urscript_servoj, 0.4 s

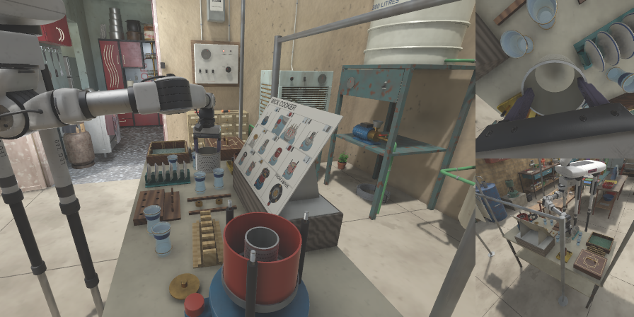R joints -22 97 -101 83 -82 80 2, 508 519 125, 0 0 -100, -98 -20 0, 85. Torso joints 688. Base. Camera 885 -407 471, -24 91 -35, 97 26 2
servoj([-0.3820, 1.6893, -1.7562, 1.4540, -1.4271, 1.4021, 0.0370])
rq_move(57)
set_torso([0.688])
set_base([0.000, 0.000, 0.0000])

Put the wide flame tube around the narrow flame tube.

servoj([-0.2906, 1.8210, -1.6428, 1.5338, -1.3165, 1.5100, 0.0654])
rq_move(48)
set_base([0.000, 0.000, 0.0003])
